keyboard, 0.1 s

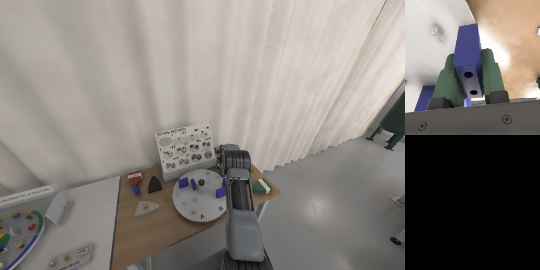R 145 726 666, 1 100 1, 87 -1 49, 22. Base. Camera 1643, 0 54 84, 100 0 0

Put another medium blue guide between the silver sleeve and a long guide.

> a14 r5 s17 e1 x10
